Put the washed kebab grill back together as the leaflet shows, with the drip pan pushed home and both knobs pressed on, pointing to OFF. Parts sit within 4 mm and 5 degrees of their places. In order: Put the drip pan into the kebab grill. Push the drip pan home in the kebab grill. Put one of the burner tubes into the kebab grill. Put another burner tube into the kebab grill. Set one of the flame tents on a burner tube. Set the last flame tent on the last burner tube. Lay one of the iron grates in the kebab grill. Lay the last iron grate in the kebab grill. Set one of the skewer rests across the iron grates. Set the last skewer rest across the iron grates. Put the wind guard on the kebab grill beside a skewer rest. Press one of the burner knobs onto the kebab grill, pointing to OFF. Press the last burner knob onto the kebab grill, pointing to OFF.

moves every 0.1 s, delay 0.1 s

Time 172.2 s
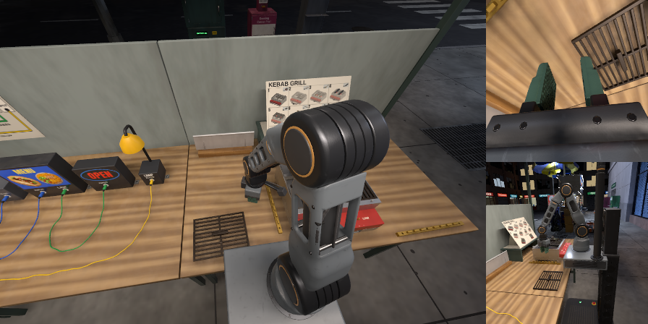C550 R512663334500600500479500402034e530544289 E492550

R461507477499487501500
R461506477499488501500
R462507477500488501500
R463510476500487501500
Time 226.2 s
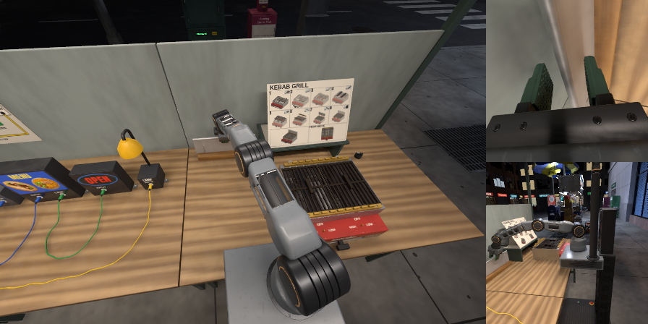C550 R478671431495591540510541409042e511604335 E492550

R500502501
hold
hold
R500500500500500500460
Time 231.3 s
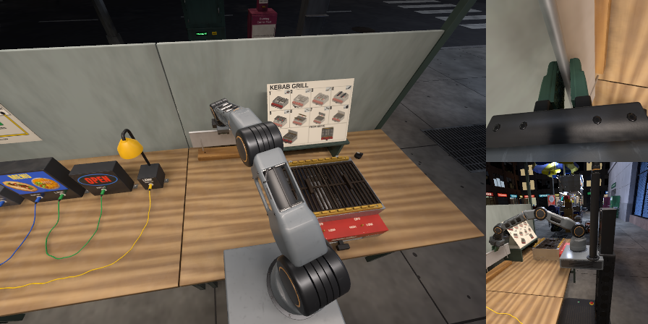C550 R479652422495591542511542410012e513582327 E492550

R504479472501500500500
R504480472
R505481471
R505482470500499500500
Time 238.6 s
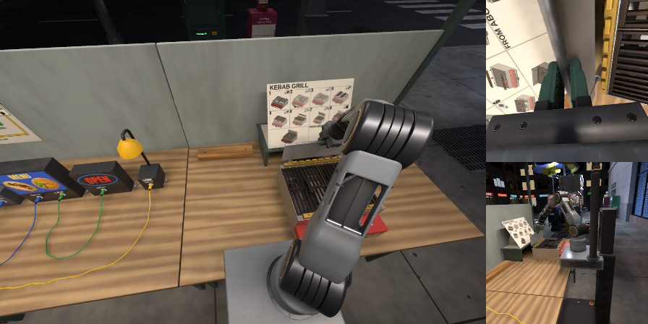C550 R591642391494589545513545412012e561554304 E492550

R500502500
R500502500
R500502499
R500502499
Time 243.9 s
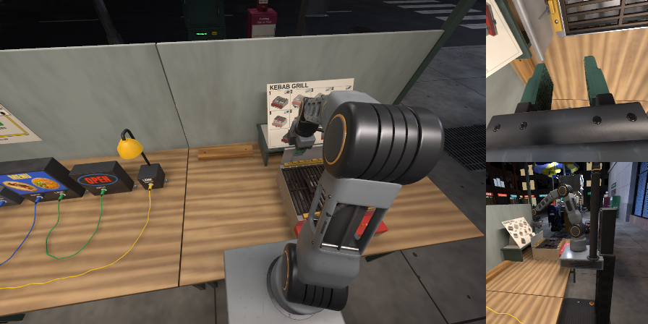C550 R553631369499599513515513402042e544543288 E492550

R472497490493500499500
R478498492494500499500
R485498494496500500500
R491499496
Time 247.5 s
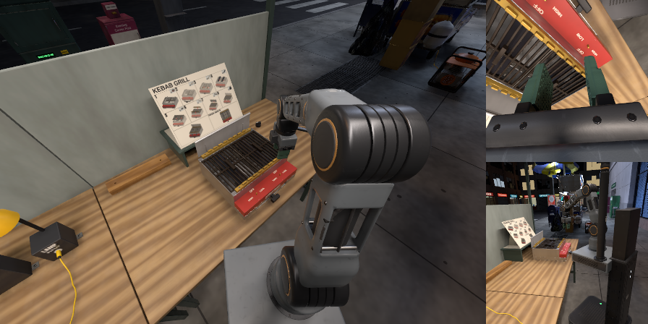C550 R539630364500600500515500401042e539543287 E492550

B494501413
B494501413
B494501414
B494501415
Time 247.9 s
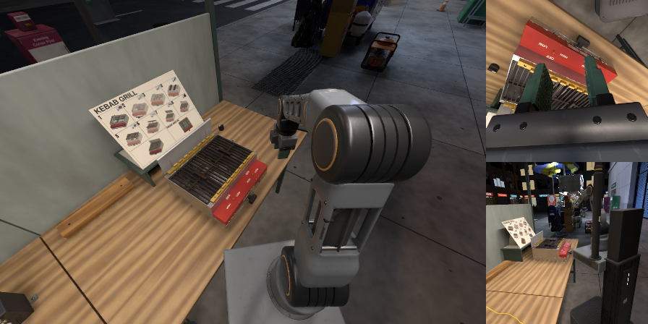C550 R539630364500600500515500401042e539543287 E492550

B494501417
B494501419
B495501421
B495501424
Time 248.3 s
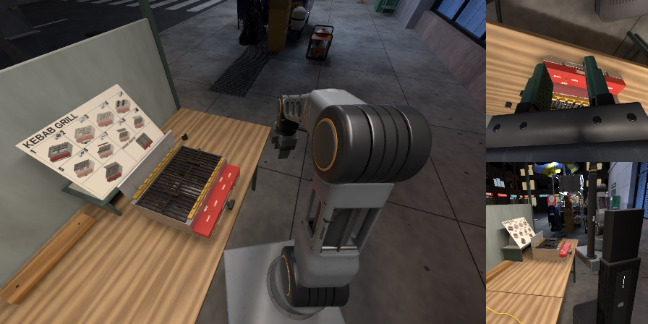C550 R539630364500600500515500401042e539543287 E492550

B495501429
B495500434
B496500439
R499500500 B496500443
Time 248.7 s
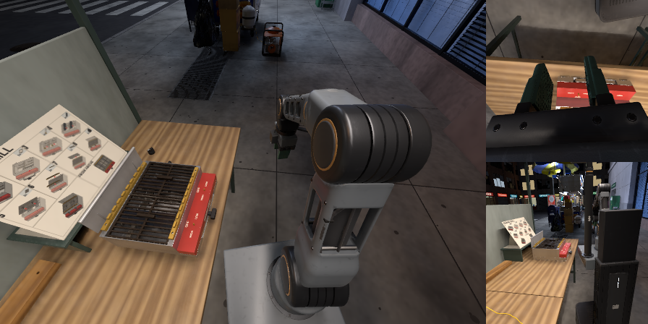C550 R539630364500600500515500401042e539543287 E492550

B497500448
B497500455
B497500460
B498500467
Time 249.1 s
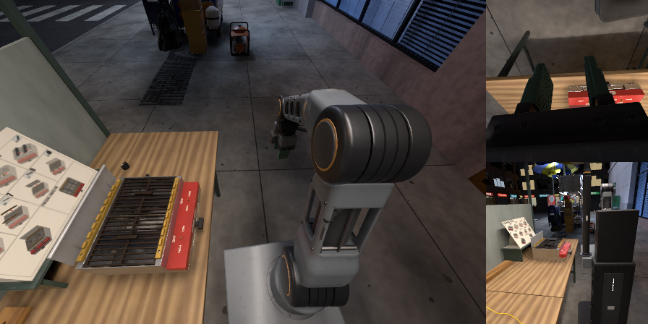C550 R539630364500600500515500401042e539543287 E492550

B499500474
R499500501 B499500481
B499500488
R499499499 B500500494
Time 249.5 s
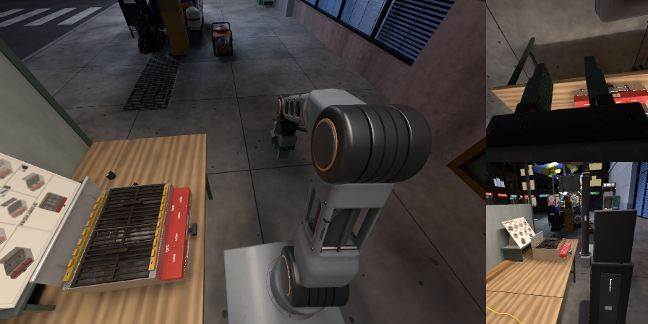C550 R539630364500600500515500401042e540543287 E492550

B504500499
B511500500
B520500500
R500501502 B529500500
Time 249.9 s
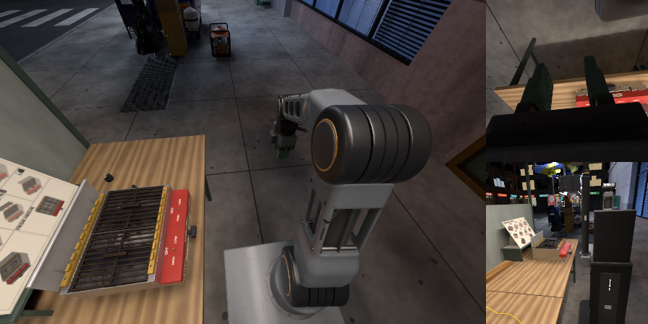C550 R538629364500600501515501401042e540543286 E492550

B537500499
B544500499
B550500499
B557500499
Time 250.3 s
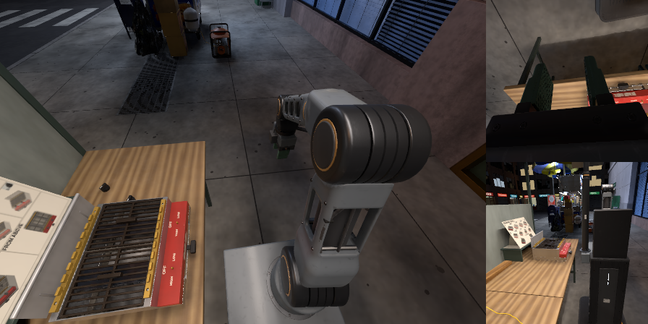C550 R538629364500600501515500401042e540543285 E492550

B562500499
B567500499
B569500499
B571500499
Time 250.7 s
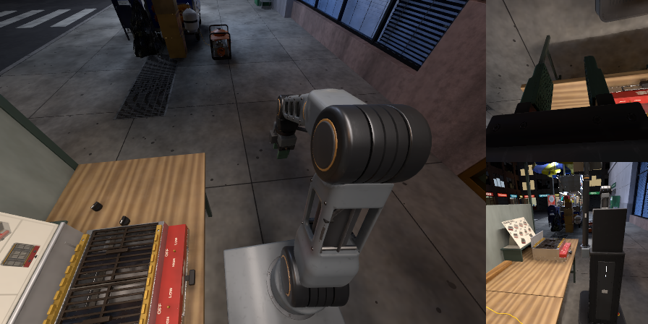C550 R538630364500600500515500401042e540543283 E492550

B572500499
B572500500
B570500500
B567500500
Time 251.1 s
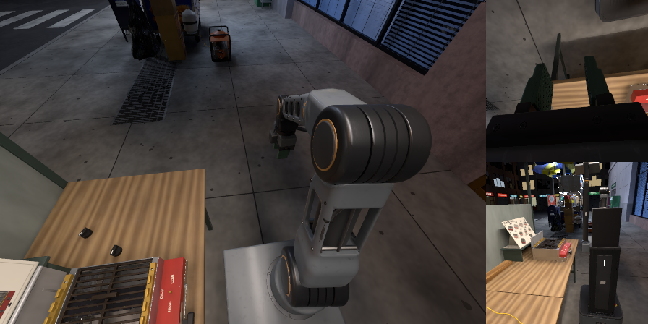C550 R538630364500600500515500401042e541543283 E492550

B563500499
B559500499
B554500499
B546500500
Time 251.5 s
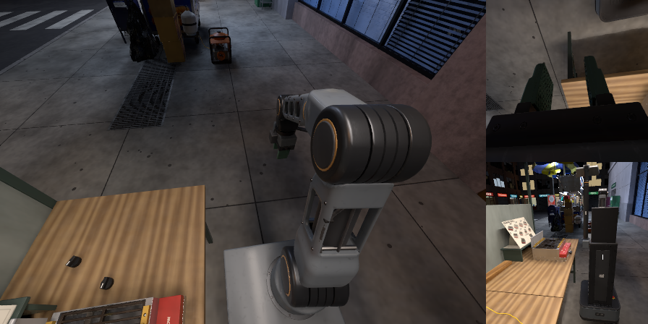C550 R539630364500600500515500401042e540543284 E492550

B539500500
B531500500
B522500500
B514500500
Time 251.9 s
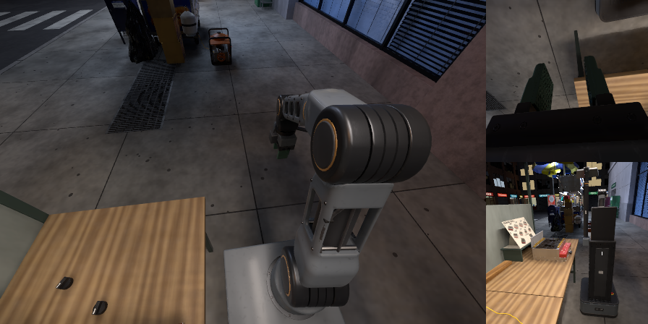C550 R539630364500600500515500401042e540543285 E492550

hold
B501500504
B500500511
B501500519
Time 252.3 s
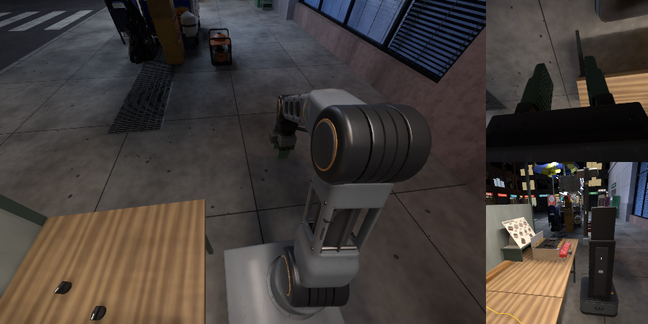C550 R538630364500600500515500401042e540543287 E492550

B501500527
R499500500 B502500533
B503500539
B503500545
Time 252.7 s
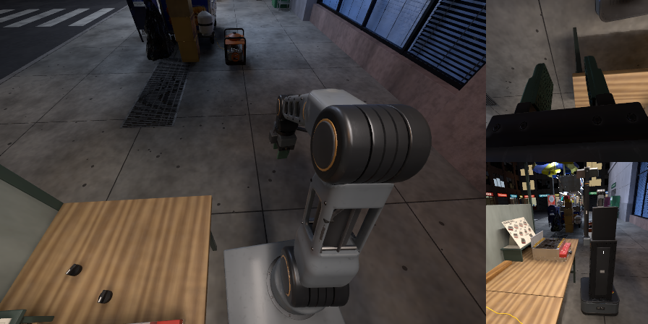C550 R538630364500600500515500401042e540543287 E492550

B503500550
B504500556
B504500561
B504500566
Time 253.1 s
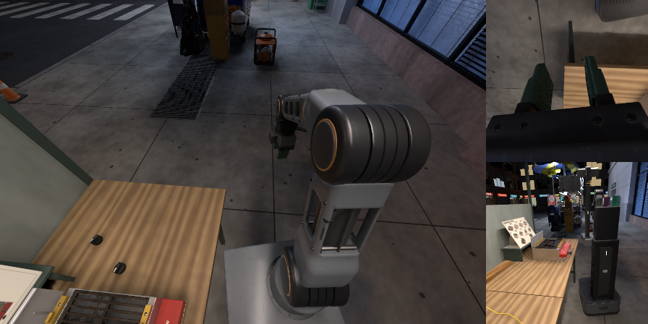C550 R538630364500600500515500401042e541543287 E492550

R499500499500499500500 B505501571
B506501575
B506501578
B505501580
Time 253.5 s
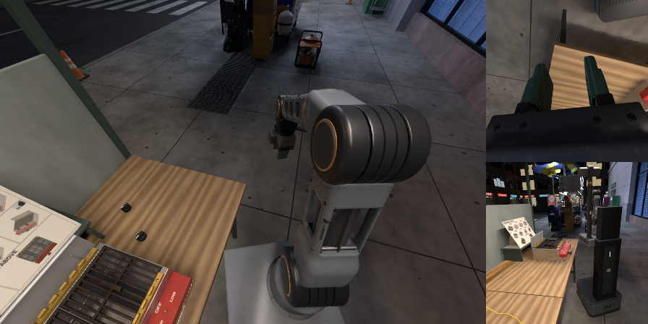C550 R538630364500600500515500401042e541543287 E492550

B505501583
B506501585
B506501586
B506501585
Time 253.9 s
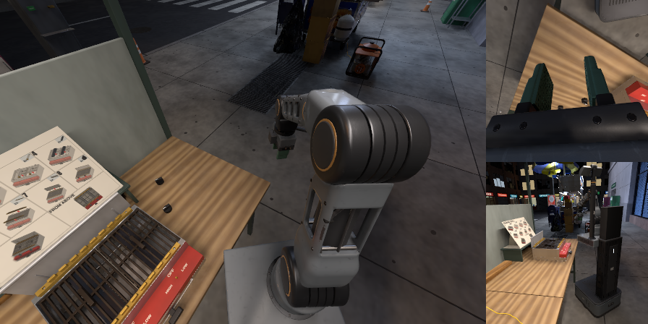C550 R538630364500600500515500401042e541543287 E492550

B506501586
B506501585
B506501584
B506501583
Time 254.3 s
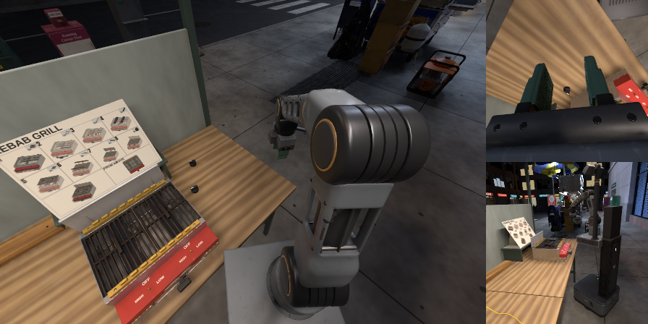C550 R538630364500600500515500401042e540543287 E492550

B505501580
B505501577
B505501573
B504501569
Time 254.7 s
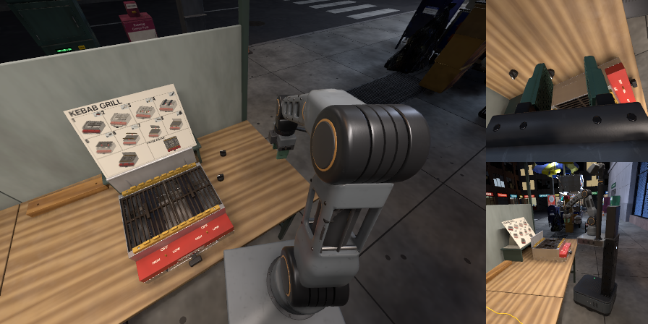C550 R538630364500600500515500401042e541543287 E492550

B504501565
B504501559
B504501554
R501500501 B503501548
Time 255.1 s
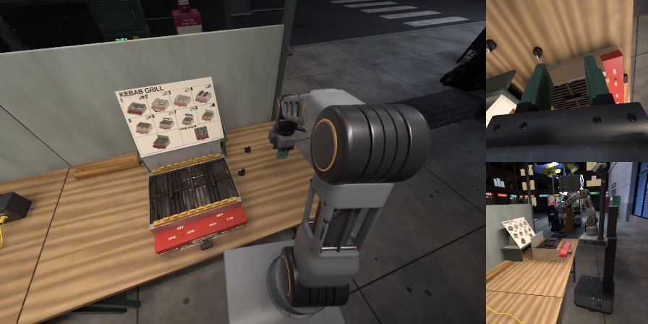C550 R538630364501600500515500401042e540543287 E492550

B502501543
B502501536
B502501530
R500500500 B501501523
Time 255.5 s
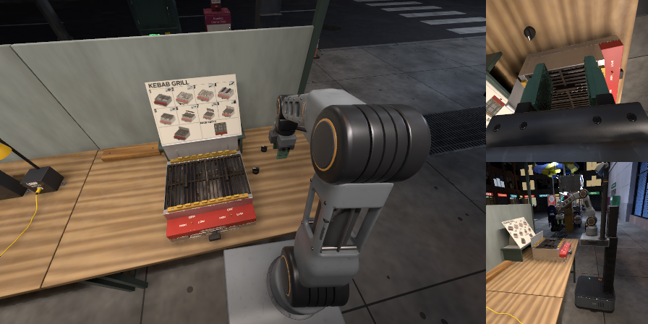C550 R538630364500600500515500401042e540543287 E492550

B501501516
R501499499500501501500 B501501509
R501500500
R501500500500500500500
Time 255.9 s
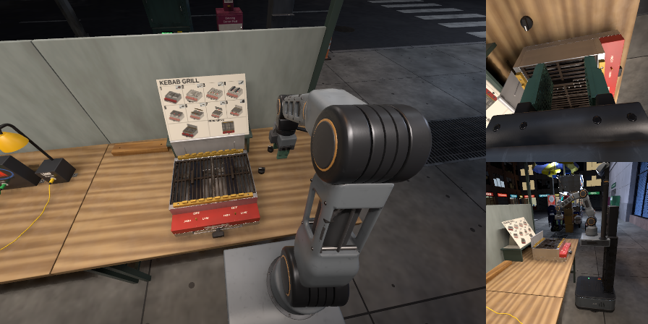C550 R538629364500600500515500401042e540543287 E492550

hold
hold
hold
R500502502500500500494 B500500500
R499505504
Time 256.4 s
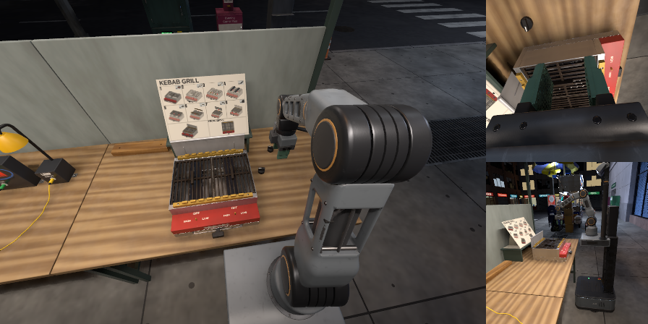C550 R538629364500600500515500401042e540543287 E492550

R497510508500501500500
R496515512500502500504
R496520517500502500500
R496524520500502500500
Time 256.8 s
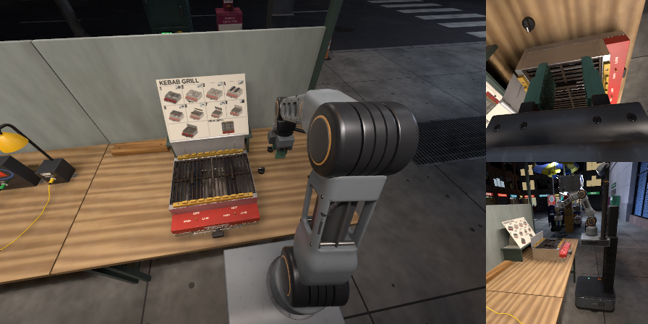C550 R537634367500600500514500401036e540545292 E492550

R495527521500502500500
R494528521500503500500
R494529521500503500500
R494529522501502500500
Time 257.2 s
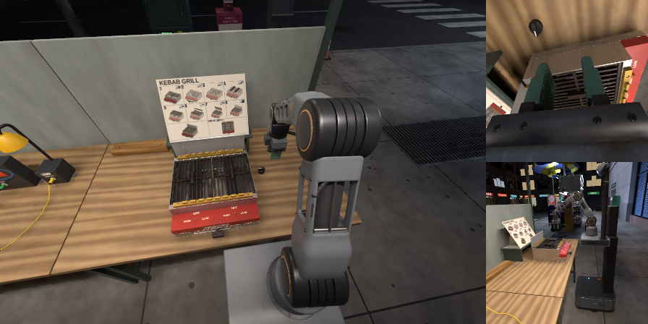C550 R535645376500600499510499401036e539551304 E492550

R494528522501502500500
R494526521501503500500
R493527520500503500500
R493527520500502501500
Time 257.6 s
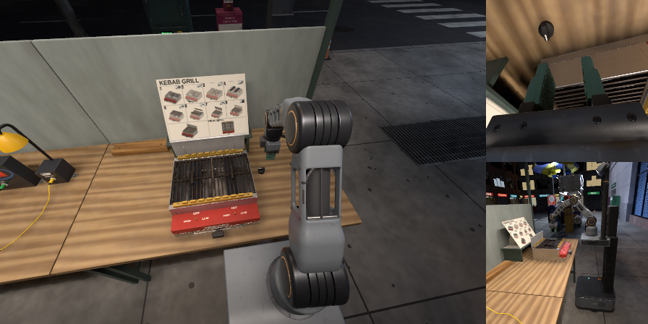C550 R533657385500600500506500400036e537559315 E492550

R494529519500502501500
R495530516501502500500
R496532513
R497533511500501500500
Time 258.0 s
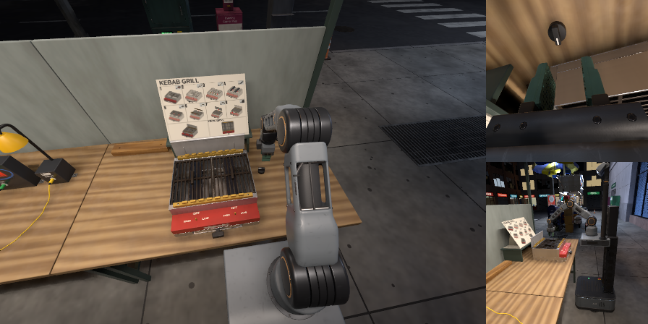C550 R530668392500600499503499400036e536570325 E492550

R498534509
R498534506501501500500
R499534504501501500500
R500533503
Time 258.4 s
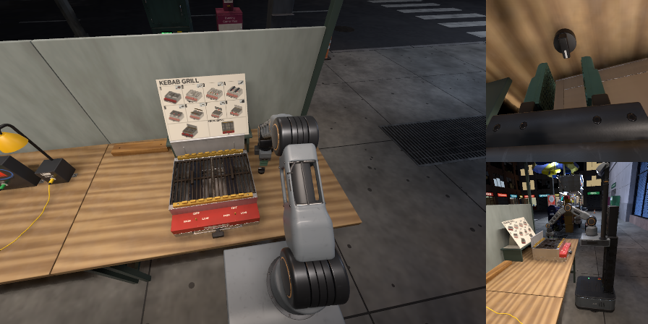C550 R529684397500600500502500400036e535580332 E492550

R500529503
R500523502
R500515501
R500509500
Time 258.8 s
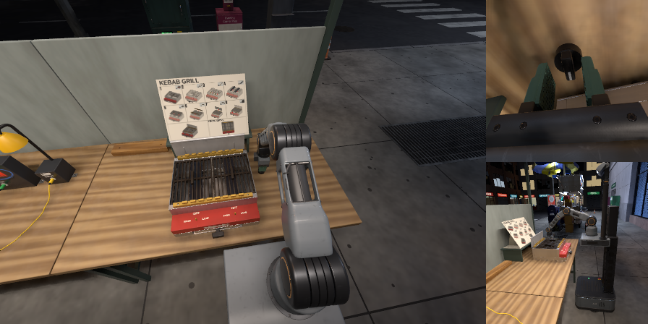C550 R529696398500600500501500400036e534589336 E492550

R500504500
hold
hold
hold
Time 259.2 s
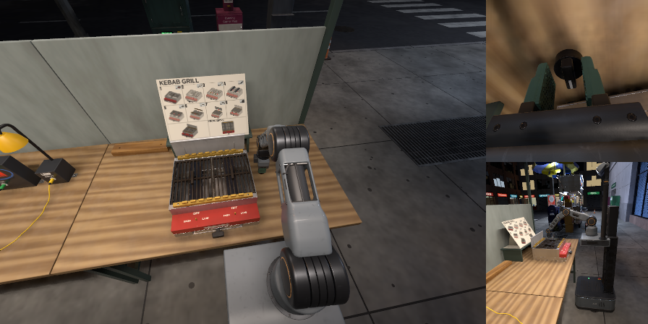C550 R529699398500600500501500400036e534591337 E492550

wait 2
R499501499
hold
R499502499
R499502499
hold
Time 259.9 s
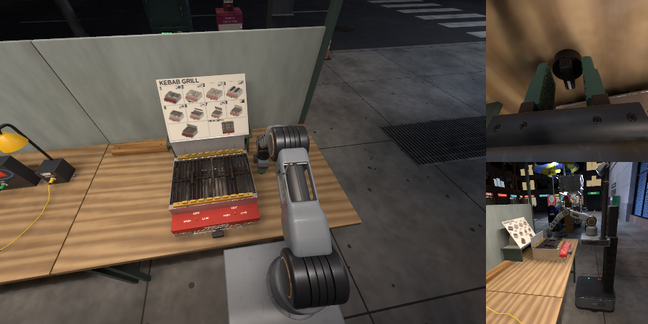C550 R528699398500600500501500400036e534591337 E492550

hold
hold
R500500500500500500464
hold
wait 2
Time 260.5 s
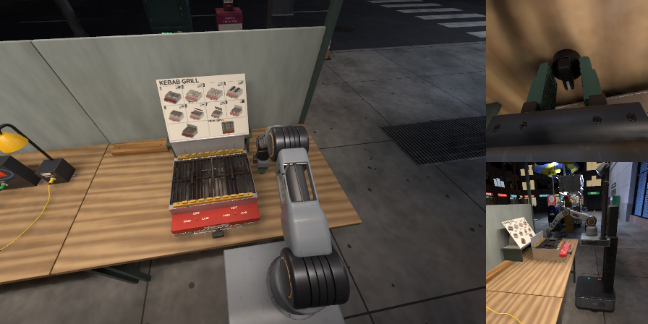C550 R528700397500600500501500400032e534591337 E492550

hold
hold
hold
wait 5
R500497499
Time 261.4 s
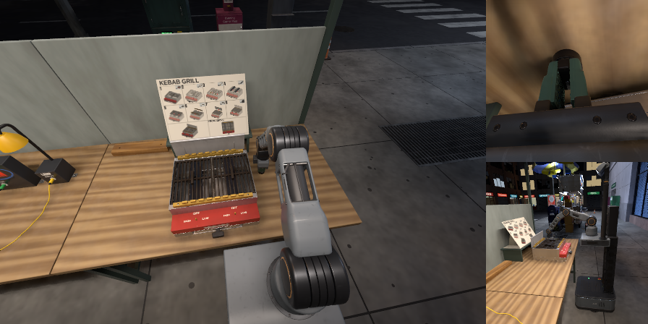C550 R528700397500600500501500400011e534591337 E492550

R501493499500501500500
R501487498500502500500
R501481497500503500500
R501475496500504500500
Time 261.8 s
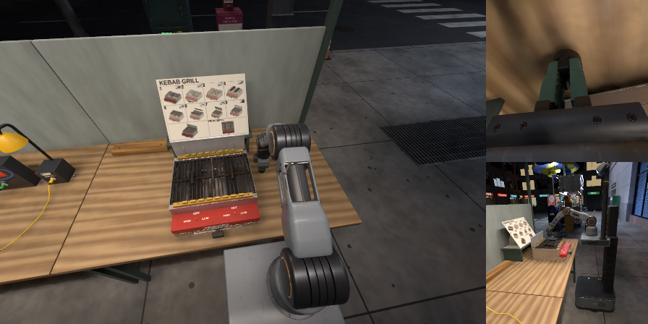C550 R528696397500600500499500400011e534588336 E492550

R500470496500504500500
R500467495499505500500
R499467493499506500500
R499467490500508500500
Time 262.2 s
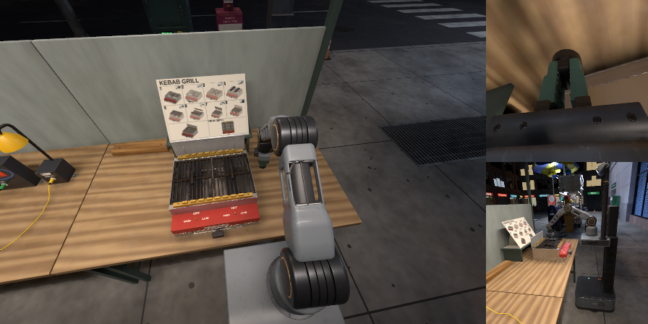C550 R529683395500600500492500400011e534579331 E492550

R499468486500509500500
R497471482499511500500
R495474479499513500500
R494477477500515500500
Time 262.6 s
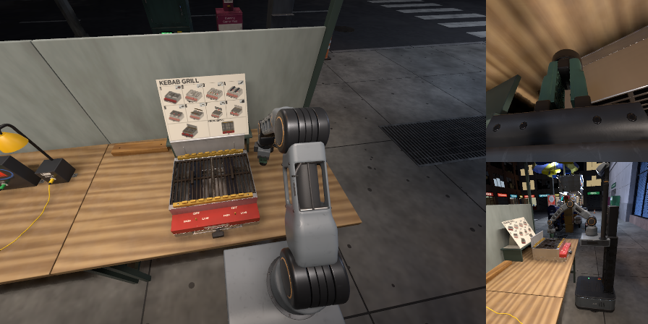C550 R527670388500600500478500403011e534568324 E492550

R493478475500516500500
R492479474499516500500
R492480474499516500500
R492481473500517500500
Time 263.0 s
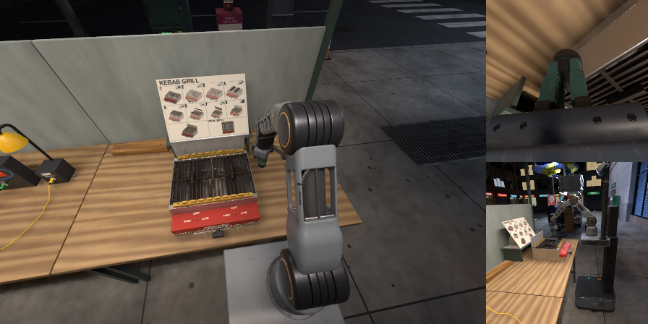C550 R525660378500600500455500411011e534558314 E492550

R491483471500517500500
R490486470499517500500
R488489470499517500500
R486493471500516500500
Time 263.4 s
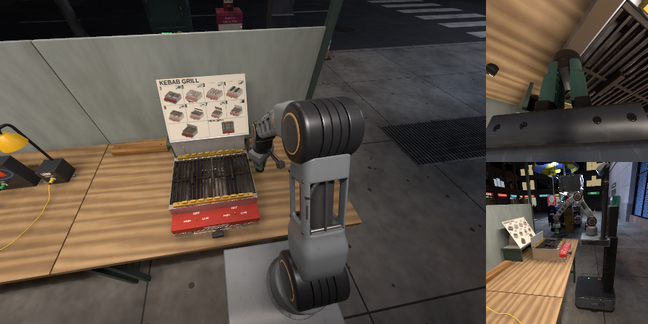C550 R520654365500600500434500425011e533550302 E492550

R485497471500516500500
R483500472499516501500
R481501472499515501500
R480501472500515500500
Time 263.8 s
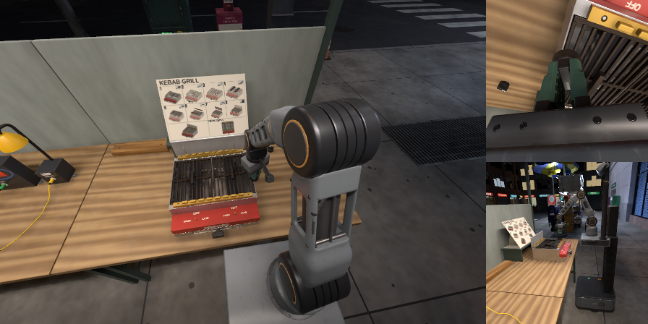C550 R513653353500600500418500443011e532546293 E492550

R481501472500515500500
R481501472500515500500
R481501472500515500500
R481503471500515501500
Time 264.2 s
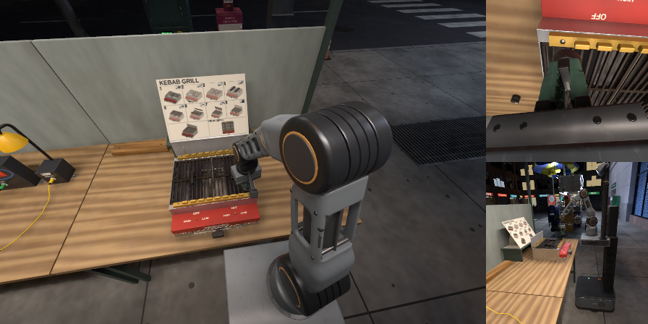C550 R506653342500600501408501460011e530544286 E492550

R481507471499515501500
R483513475499512500500
R486519480500509500500
R491521488
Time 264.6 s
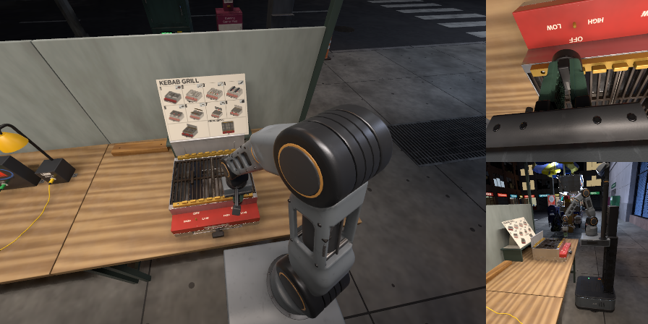C550 R498656330500600500402500480011e528543283 E492550

R495519494
R498514498
R498508499
R499503500
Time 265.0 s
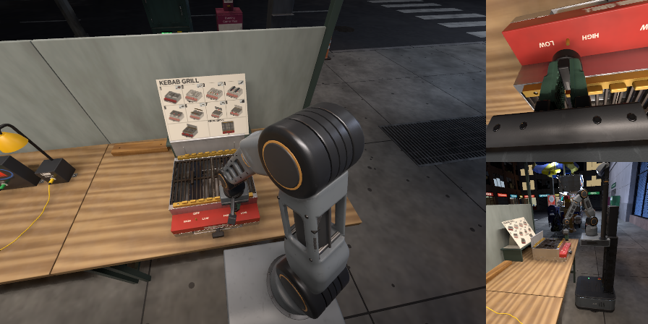C550 R496664327500600500401500484011e524545286 E492550

R500501500
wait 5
R500501500500501500500
R500504500
R501508500
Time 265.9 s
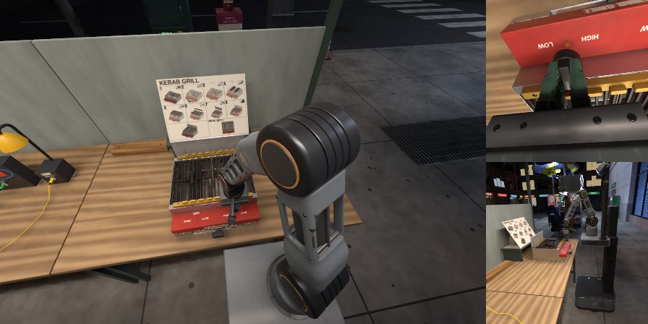C550 R495665327500600500401500484011e523545287 E492550

R501511500
R501512500
R500512500
R500512500
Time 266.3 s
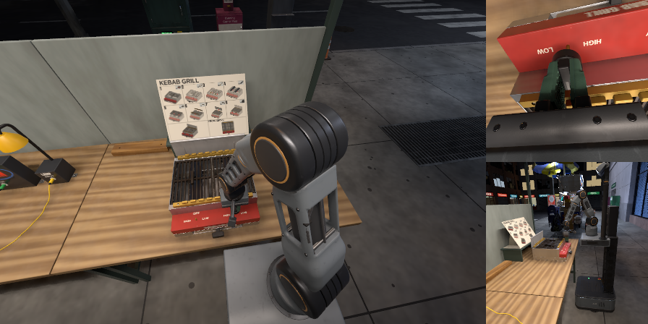C550 R496669327500600500401500484011e521547291 E492550

R499512500
R499509500
R499505500
hold
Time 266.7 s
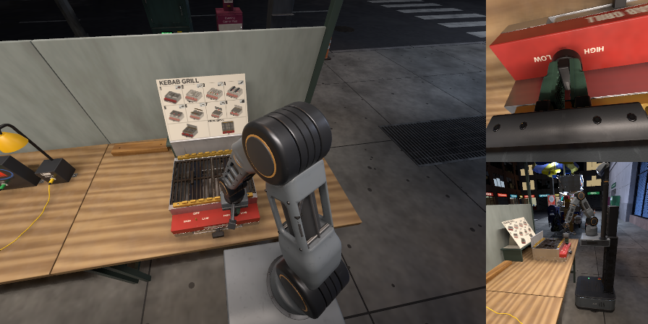C550 R495674326500600500401500484011e518549294 E492550

R500501500
hold
hold
hold
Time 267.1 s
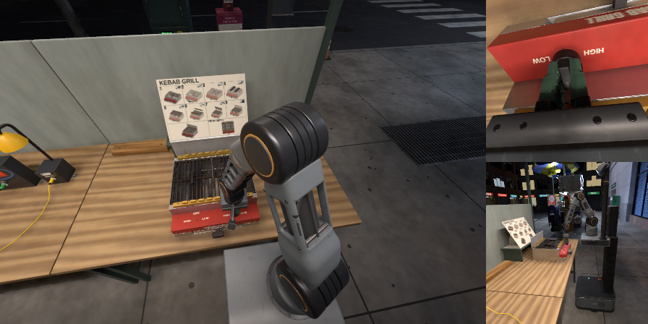C550 R495675327500600500401500484011e518550295 E492550

hold
R501501499
hold
R500502500
R499502500
R499502500
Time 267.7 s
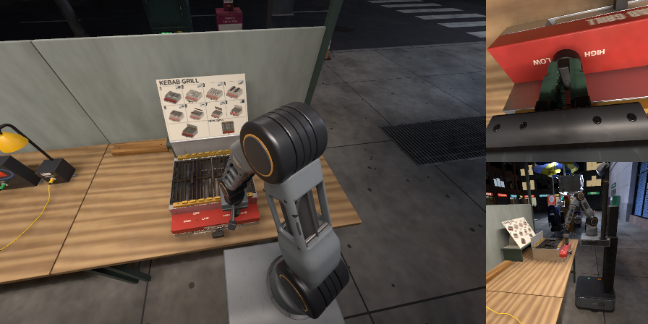C550 R495676326500600500401500484011e518550295 E492550

R500502500
hold
R501502500
R501502500
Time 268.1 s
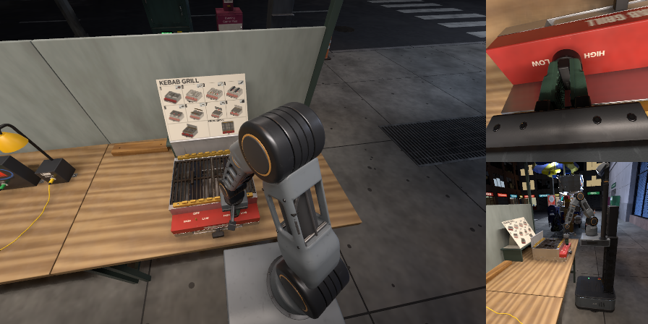C550 R495676326500600501401500484011e517550296 E492550

R500502500
R500502500
R500502500
R501502500
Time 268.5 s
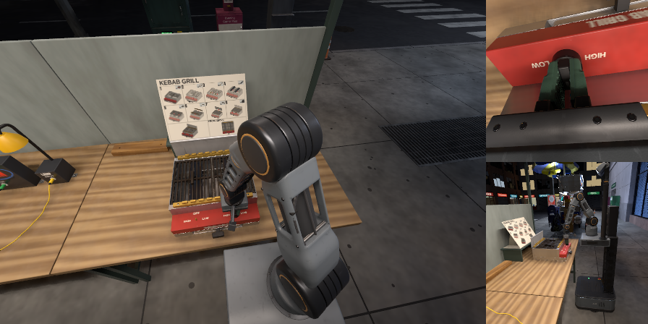C550 R495677326500600500401500484011e517551296 E492550

hold
R500502500
R500502500
R500502501
